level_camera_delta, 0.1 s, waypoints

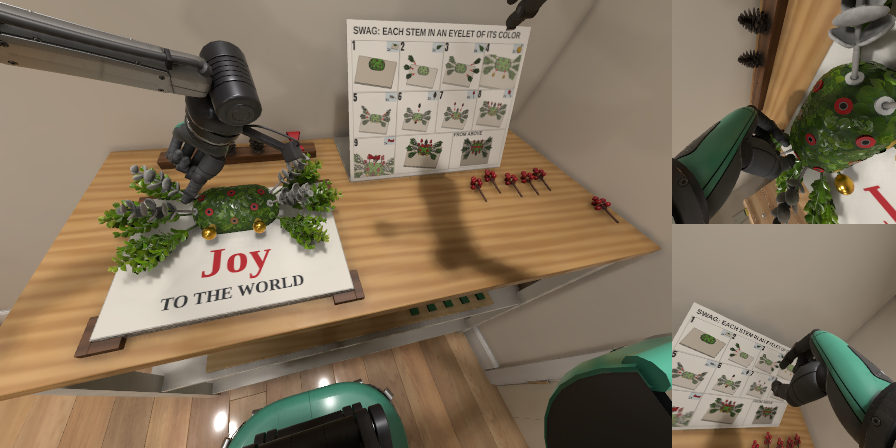R 223 33 378, 5 87 50, 11 -50 86, 10, tips 15 29 124, 15 65 125, 6 44 74, -10 40 66, -21 39 59. L -236 291 284, -54 71 -44, 31 -32 -90, 4, tips 15 -33 125, 16 -61 126, 7 -43 74, -10 -40 64, -21 -39 58. Base. Head -14 36. Camera 1156, 5 79 62, 100 -7 0

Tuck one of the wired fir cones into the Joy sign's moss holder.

R499499499500500500501t500500500i499500500m500500499r500500499l500500500 L510430560512503497507t500505500i499495500m500500500r500499502l500500501 B500499500 E495500
